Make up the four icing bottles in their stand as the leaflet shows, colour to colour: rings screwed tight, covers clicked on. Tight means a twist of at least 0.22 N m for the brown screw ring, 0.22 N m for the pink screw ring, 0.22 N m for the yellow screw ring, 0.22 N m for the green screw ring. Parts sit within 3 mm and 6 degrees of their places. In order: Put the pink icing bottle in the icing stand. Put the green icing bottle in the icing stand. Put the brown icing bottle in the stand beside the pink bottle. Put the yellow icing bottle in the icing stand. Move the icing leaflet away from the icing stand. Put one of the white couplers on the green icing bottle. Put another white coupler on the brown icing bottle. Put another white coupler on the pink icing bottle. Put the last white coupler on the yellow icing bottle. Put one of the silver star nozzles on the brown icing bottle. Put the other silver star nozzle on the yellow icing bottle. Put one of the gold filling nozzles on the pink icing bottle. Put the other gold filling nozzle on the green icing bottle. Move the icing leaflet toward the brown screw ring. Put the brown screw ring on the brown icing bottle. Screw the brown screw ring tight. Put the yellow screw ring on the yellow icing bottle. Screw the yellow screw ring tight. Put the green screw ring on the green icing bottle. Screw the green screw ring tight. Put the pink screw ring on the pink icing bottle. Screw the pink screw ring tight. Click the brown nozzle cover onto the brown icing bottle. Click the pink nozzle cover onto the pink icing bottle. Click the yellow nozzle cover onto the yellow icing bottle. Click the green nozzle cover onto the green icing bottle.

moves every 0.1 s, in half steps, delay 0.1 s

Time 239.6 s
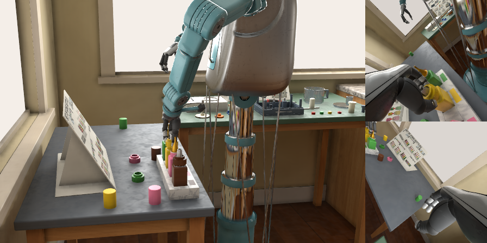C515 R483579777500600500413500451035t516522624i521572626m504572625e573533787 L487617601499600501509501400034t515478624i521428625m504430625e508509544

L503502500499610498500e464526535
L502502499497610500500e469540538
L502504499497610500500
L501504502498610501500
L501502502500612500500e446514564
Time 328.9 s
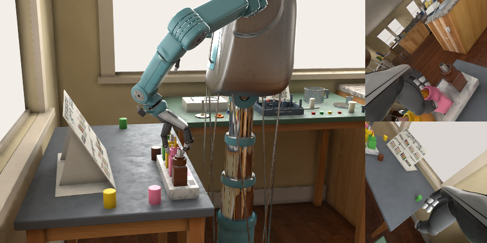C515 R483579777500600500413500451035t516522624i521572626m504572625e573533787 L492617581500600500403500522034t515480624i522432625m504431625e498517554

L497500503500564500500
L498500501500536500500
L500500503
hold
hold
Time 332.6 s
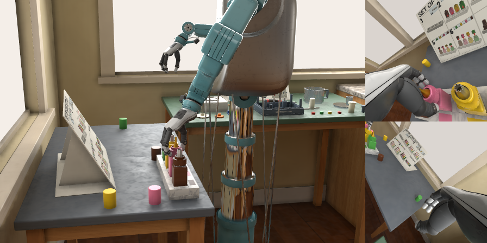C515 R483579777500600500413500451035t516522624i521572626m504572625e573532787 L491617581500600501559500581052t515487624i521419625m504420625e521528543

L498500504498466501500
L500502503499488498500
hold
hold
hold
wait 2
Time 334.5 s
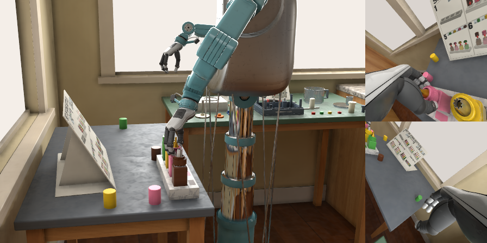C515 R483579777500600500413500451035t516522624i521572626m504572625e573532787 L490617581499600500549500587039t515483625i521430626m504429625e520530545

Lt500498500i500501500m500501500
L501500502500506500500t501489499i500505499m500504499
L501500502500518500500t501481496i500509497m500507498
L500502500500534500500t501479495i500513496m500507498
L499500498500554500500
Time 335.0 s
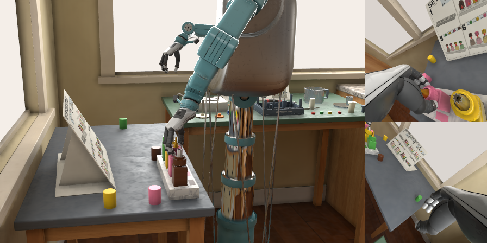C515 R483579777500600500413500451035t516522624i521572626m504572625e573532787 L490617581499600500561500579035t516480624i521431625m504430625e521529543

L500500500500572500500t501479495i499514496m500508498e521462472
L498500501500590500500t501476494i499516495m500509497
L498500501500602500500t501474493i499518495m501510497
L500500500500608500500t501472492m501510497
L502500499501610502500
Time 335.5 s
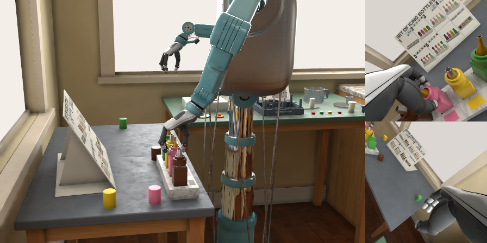C515 R483579777500600500413499451035t516522624i521572626m504572625e573532787 L490617582500600500600500508034t516480624i521432625m504431625e530517535

L500500500501610502500
L500500500500610500500e505468491
L500500500500610500500
L499500498500610500500
L502502499500608500500
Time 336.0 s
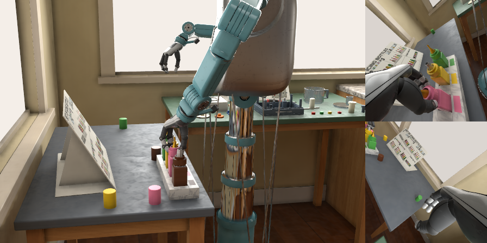C515 R483579777500600500413500451035t516522624i521572626m504572625e573532787 L491617582500600500550500413034t516480624i522432625m504430625e532511533

L502500499500608500500
L500500500500610500500
L497500500500610500500
L497500500500608500500
L497502500500608500500
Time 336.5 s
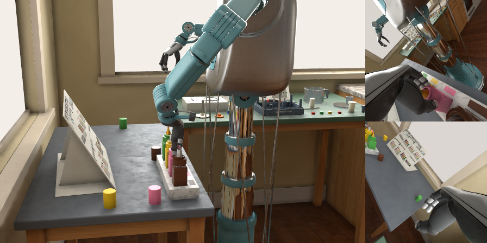C515 R483579777500600500413500451035t516522624i521572626m504572625e573532787 L492617582499600501462501407034t516480624i522432625m504430625e520516538

L497502500497610500500
L497502500497610500500
L496500501500610500500
L496500501500610500500
L496502501498610501500
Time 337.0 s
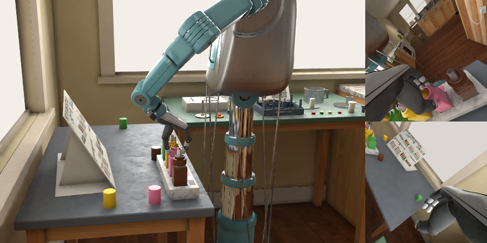C515 R483579777500600500413500451035t516522624i521572626m504572625e573532787 L492617581500600501401500483034t516480624i522432625m504430625e505520549

L496502501498606501500
L497500503498586501500e466496531
L497500503498564501500
L497500503500536500500
hold
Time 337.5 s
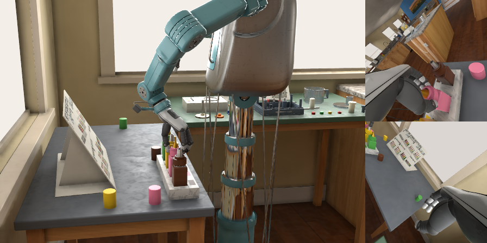C515 R483579777500600500413500451035t516522624i521572626m504572625e573532787 L491617581500600500413500550034t516480624i522432625m504430625e498519556

L500500503t499476494i499516495m500509497
Lt499481496i499513497m500507498
hold
hold
Lt500479495i499514496m501508498
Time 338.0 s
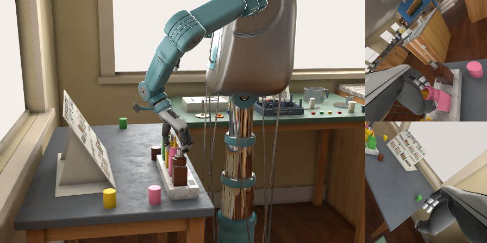C515 R483579777500600500413500451035t516522624i521572626m504572625e573532787 L491617581500600500414500550035t515481624i521432626m504430625e497519556

Lt500489498i499507498m500504499
Lt500501500i501500500m499500500
L500502500500498500500i500499500m500499500
L500502500500496500500t500501500i500498500m500498500
L500500500500488500500t500501500i500498500m500498500
L500500500500478500500t500502500i500497500m500497500
L503500500500454500500t500507500i500490500m500492500
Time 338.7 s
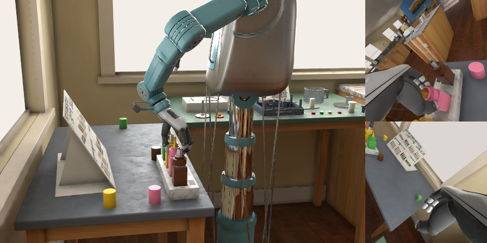C515 R483579777500600500413500451035t516522624i521572626m504572625e573532787 L491617581500600500409500542041t515483625i522428626m503427626e498519555

L503500500500422500500t500505500i499491500
L503500500500400500500t500503500
L502500499500394500500m501498500
L500500500501394502500t500499500
L500500503501394502500e551488458
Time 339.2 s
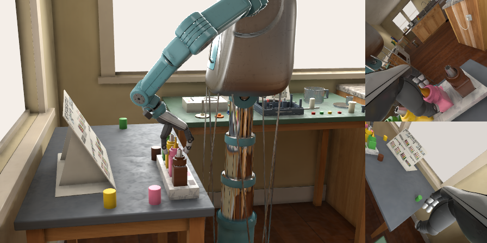C515 R483579777500600500413500451035t516522624i521572626m504572625e573532787 L492618581500600500410500457053t515488625i521419626m504420626e508520547

L501500502501392502500
L500500500503392500500
L498500501503394500500
L498500501500394500500
L500500503500394500500
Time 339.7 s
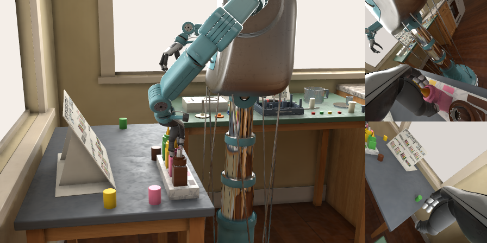C515 R483579777500600500413499451035t516522624i521572626m504572625e573532787 L491618582500600499487500401053t515487625i521419626m504419626e525516536

L500498503501394502500
L500498500501396502500
L500498503501398502500
L498498504503400503500e505488496
L497498503501398502500
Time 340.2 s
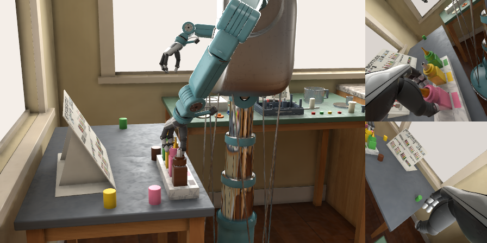C515 R483579777500600500413500451035t516522625i521572626m504572625e573532787 L490617582499600501575501433053t515487625i521419626m504419626e532510533

L504502499499396498500
L503500500500394500500
L502500499500394500500
L500500500500394500500e463550527
L500500503500394500500
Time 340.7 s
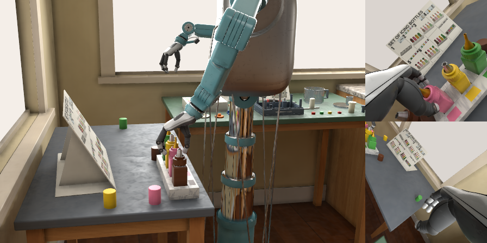C515 R483579777500600500413500451035t516522624i521572626m504572625e573532787 L490618581500600501596500526053t515487625i521419626m504419626e528519536

L500500503498394501500
L503500503498402501500e462552541
L503500503500420500500
L500500503500446500500
L500500503499474498500
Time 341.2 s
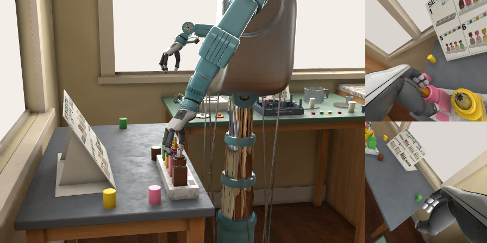C515 R483579777500600500413500451035t516522624i521572626m504572625e573532787 L491617581499600500549500587053t515487625i521419626m504419626e521530545

hold
hold
hold
Lt500496500i500504500m500505500
L497500500500502500500t500495500i500505500
L497500500501504502500t500495500i500505500m500505500
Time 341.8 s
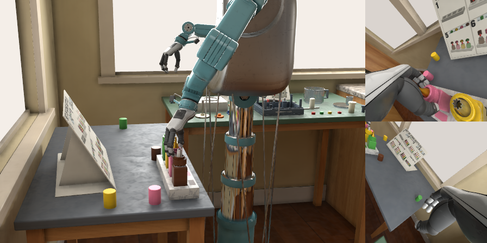C515 R483579777500600500413500451035t516522624i521572626m504572625e573532787 L491617581500600500546500589046t515484625i521422626m505423626e520531545

L499500498t500496500i500506500m500505500
L502500499500502500500t500496500i500506500m500505500
L500500500500504500500t500501500i500506500m500506500
Li500506500m500506500
L500502500500504500500t500493499i500504499m500501499
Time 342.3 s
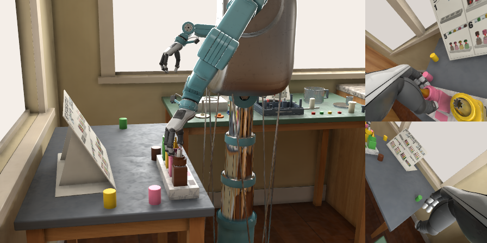C515 R483579777500600500413500451035t516522624i521572626m504572625e573532787 L490617581499600500549500587038t515484625i521430626m505430626e521531545

Lt501480496i500508497m500502498
L501500502500506500500t502470492i500514495m500506497
L500500500500518500500t502471492i499516495m500508497
L500500500500534500500i499518495m500510497
L499500498500554500500
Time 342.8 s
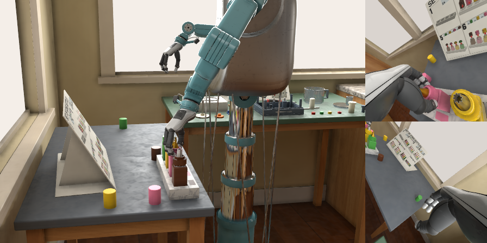C515 R483579777500600500413500451035t516522624i521572626m504572625e573532787 L490618581499600500561500579034t516479624i521430625m504429625e522529543

L499500498500572500500e520462471
L500500500500590500500
L498500501500604500500
L500500500500610500500
L500500500501610502500e531448475
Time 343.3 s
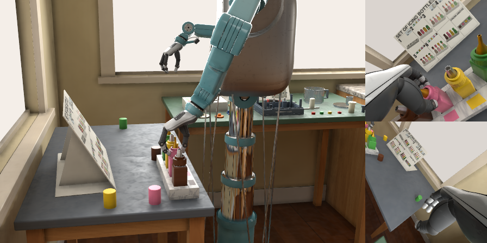C515 R483579777500600500413499451035t516522624i521572626m504572625e573533787 L490618582500600500600500507034t516479624i521431625m504430625e530517535

L500500500501610502500
L500500500501610502500
L500500500501612502500
L502500499500612500500
L502500499499610498500
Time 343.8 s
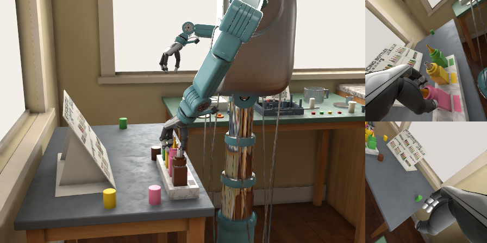C515 R483579777500600500413500451035t516522624i521572626m504572625e573533787 L491618582500600500557501418034t516479624i521431625m504430625e533512533

L500500500500610500500
L499500498500610500500t500472492
L497500500500610500500
L497500500500610500500
L497500500500606500500
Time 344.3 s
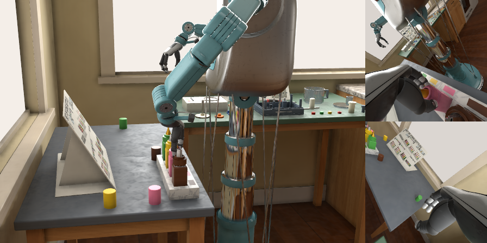C515 R483579777500600500413500451035t516522624i521572626m504572625e573532787 L492618582500600501460501408034t516479624i521431625m504430625e521518539

L497500500500582500500
L497500500497556500500
L498500501497544500500
L498500501500542500500
L497500500500542500500
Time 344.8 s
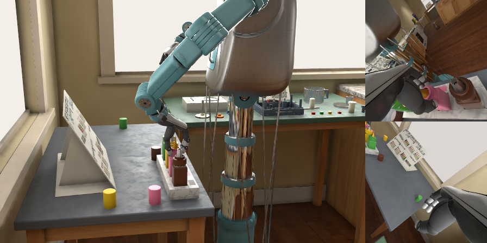C515 R483579777500600500413500451035t516522624i521572626m504572625e573532787 L492618581500600501417500445034t515479624i521431625m504430625e511520545

L498500501500542500500
L498500501500540500500
L498500501500540500500
L498500501498542501500
L498500501498542501500
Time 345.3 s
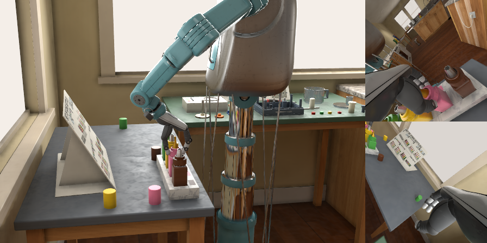C515 R483579777500600500413500451035t516522624i521572626m504572625e573532787 L492618581500600500402500480034t515479624i521431625m504430625e506521549

L498500501500542500500
L500500500500542500500
L499500498500542500500
L499500498500542500500
L500500500500542500500e483494514
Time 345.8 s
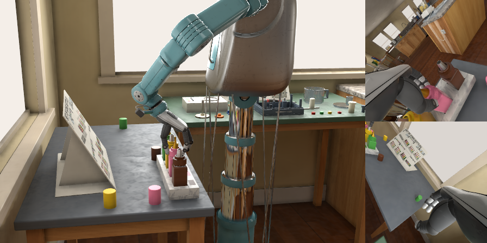C515 R483579777500600500413500451035t516522624i521572626m504572625e573533787 L491618581500600501402500519034t519479624i521430625m504431625e502522552

L500500500498540501500t496473492
L499500498498530501500
L500500500500500500500t492473492m501507498
hold
Lt491473492
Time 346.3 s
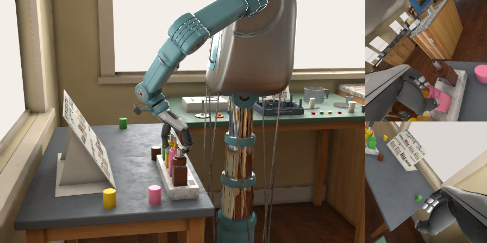C515 R483579777500600500413500451035t516522624i521572626m504572625e573532787 L491618581500600500405500532033t520479624i521430625m504431625e500521554

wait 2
Lt494474492
Lt495487497i500509498m501504499
L500500500500504500500t500501500i500499500m500500501
L500500500500506500500m500499500
Lt499501500i500498500m500498500
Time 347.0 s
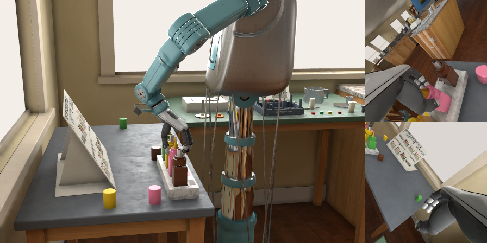C515 R483579777500600500413500451035t516522624i521572626m504572625e573532787 L491618581500600500406500534037t521481624i521429625m504430626e500521554

Lt499501500i500498500m500498499
L500494500t499503500i500497500m500497500
L500476500t497508500i500492500m500491500
L498458501t496507500
L500442500t496503500
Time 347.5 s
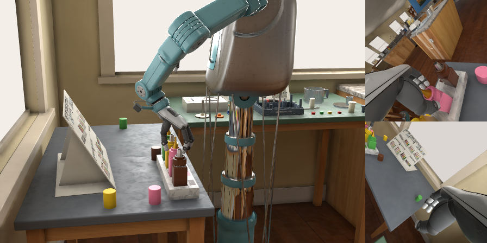C515 R483579777500600500413500451035t516522624i521572626m504572625e573532787 L491613581500600500406500535051t518488625i521421626m504421625e501518552

L498436501500498500500
L492444509500490500500
L481458521500478500500
L463472543499464498500
L445482560499454498500
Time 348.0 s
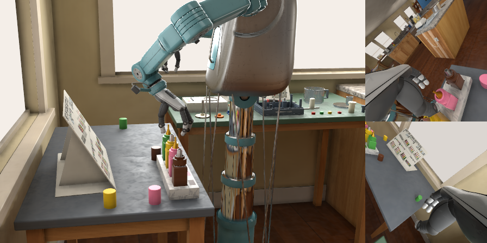C515 R483579777500600500413500451035t516522624i521572626m504572625e573532787 L487600586499600500402499519053t516488625i521420625m504419625e500513550

L439492570500450500500
L440498575500450500500
L450508574500452500500
L458516575501452502500
L469522579501452502500e479516538
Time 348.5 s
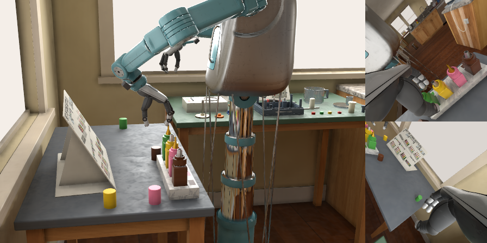C515 R483579777500600500413500451035t516522625i521572626m504572625e573532787 L472600606500600499404500473053t516488625i521420625m504419625e492518562

L481526585501452502500e485522535
L491534587501450502500e493528529
L502540588501448502500
L510546585500448500500
L512550578501450502500
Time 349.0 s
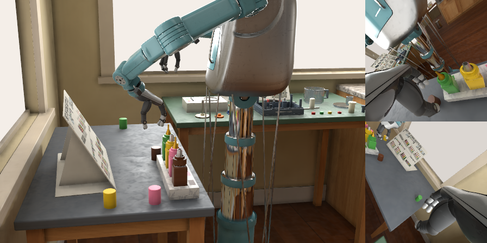C515 R483579777500600500413500451035t516522624i521572626m504572625e573533787 L470610629501600499426500432053t516488625i521420625m504419625e489525571

L510556564501454502500
L510560551501458502500
L506562536501460502500
L503560523501464502500
L502550512501476502500
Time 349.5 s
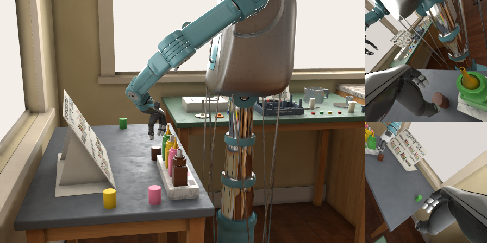C515 R483579777500600500413500451035t516522624i521572626m504572625e573533787 L472626642501600500458500409053t516488625i521420625m504419625e493536576

L503536503501486502500
L500520500
hold
L500500500500500500500
hold
L499502498
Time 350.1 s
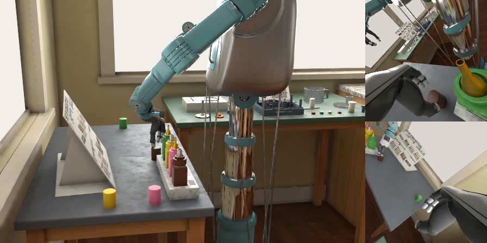C515 R483579777500600500413500451035t516522624i521572626m504572625e573533787 L472631643500600500464500407053t516488625i521420625m504419625e494539577

L497514497498498501500
L495528497
L495530497500498500500
L499524498
L500514500
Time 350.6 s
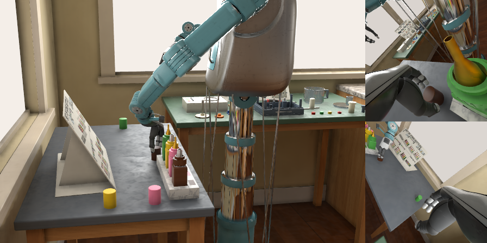C515 R483579777500600500413500451035t516522624i521572626m504572625e573533787 L471636642500600500466500406053t516488625i521420625m504419625e496542581

hold
hold
hold
Lt499493500i501505500m500505500
L500502500
Li500505500m500505500
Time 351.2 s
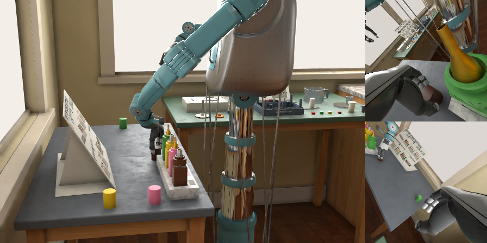C515 R483579777500600500413500451035t516522624i521572626m504572625e573533787 L471637642500600500466500406045t515483625i521423625m504423625e496543581

L498502501t500495500i500505500m500505500
L497502500t500496500i500505500m500505500
Lt500496500i500505500m500505500
L500502500t500496500i500505500m500505500
Lt500500499i500501500m500505500
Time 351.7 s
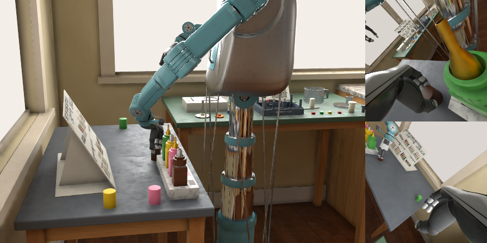C515 R483579777500600500413500451035t516522624i521572626m504572625e573533787 L471638642500600500466500406033t515478625i521430626m504431626e496543582

Lt500499500i500502500m500501500
Lt501488498i499507498m501502499
Lt502479495i499512497m501504498
Lt502479495i499513497m500506498
Lt502479495i500514497m500507498
L502500499i500514496
Lt501479494i499515496
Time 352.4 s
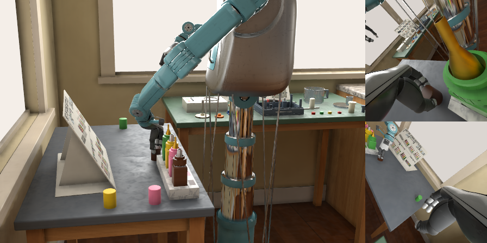C515 R483579777500600500413500451035t516522624i521572626m504572625e573533787 L471638642500600500466500406030t515476624i522431626m504432625e496543582

Lt501478494
Lm501507498
Lt502477493
L500490500t503476493i499516495m500508497
L500468500
L499446496i499517495
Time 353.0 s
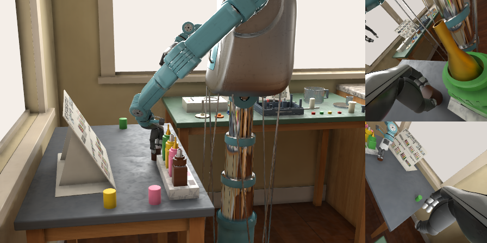C515 R483579777500600500413500451035t516522624i521572626m504572625e573533787 L471636642500600500466500406030t515476624i521431625m504432625e495541579

L500430484t502475492m501508497
L500422474t503473491i499518494m501509497
L498424463
L498428453
L498434440
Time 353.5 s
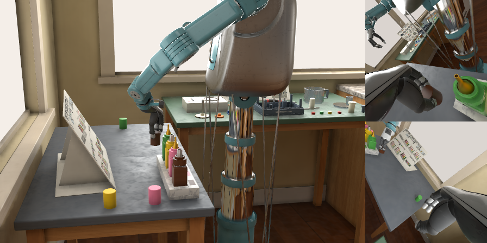C515 R483579777500600500413499451035t516522624i521572626m504572625e573533787 L471617635500600500466500406029t515476624i521431625m504432625e495528565

L496440428
L496446419
L499450410
L503454405
L509460403500500500500
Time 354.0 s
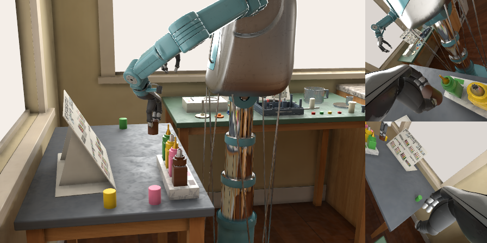C515 R483579777500600499413499451035t516522624i521572626m504572625e573533787 L470601614500600500466500406029t515476624i521431625m504432625e504517548

L517466404
L526472405
L534478408
L543486414
L550492416
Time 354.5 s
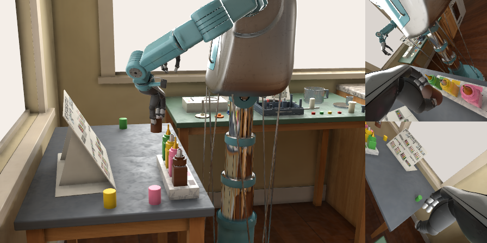C515 R483579777500600499413499451035t516522624i521572626m504572625e573533787 L477593588499600500466500406029t515476624i521431625m504432625e521509536

L556498416
L559504417
L556512423
L548520438t501473492
L534530457
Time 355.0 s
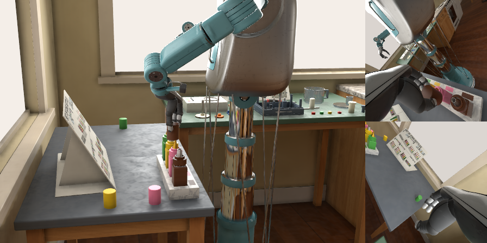C515 R483579777500600500413499451035t516522624i521572626m504572625e573533787 L492594567499600500466500406029t515476624i521431625m504432625e536504531

L517538476
L505538491
L502530499
L500518500
hold
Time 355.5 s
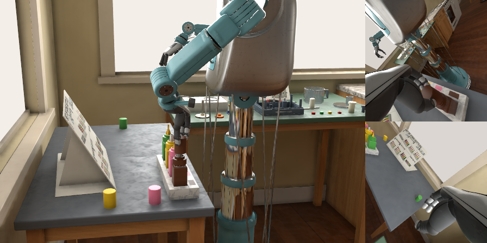C515 R483579777500600500413500451035t516522624i521572626m504572625e573533787 L495603562500600500466500406030t514476624i521432625m504432625e534507531

hold
L498500501t503472491
hold
hold
L497502500
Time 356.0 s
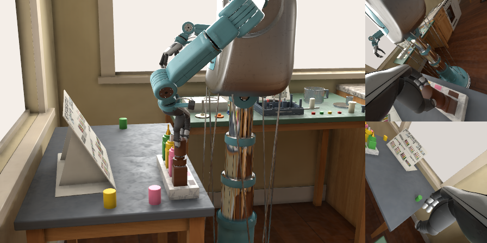C515 R483579777500600500413500451035t516522624i521572626m504572625e573533787 L495603562500600500466500406030t514476624i521432625m504432625e534507532

L497506500
L499508498
L499510498
L500512500
L501512502
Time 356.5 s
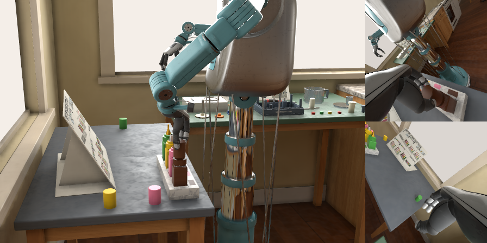C515 R483579777500600500413500451035t516522624i521572626m504572625e573533787 L495606562500600500466500406030t514476624i521432625m504432625e532508532

L500510500
L500510500
L500514500
L500518500
L500520500e488502504
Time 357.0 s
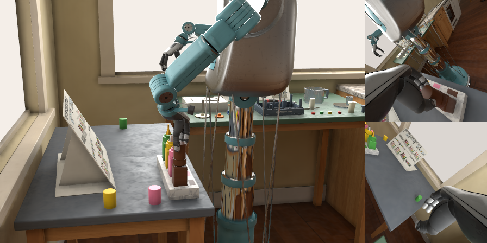C515 R483579777500600500413499451035t516522624i521572626m504572625e573533787 L495607562500600500466500406029t514476624i521432625m504432625e532509532

L499500498
hold
hold
hold
hold
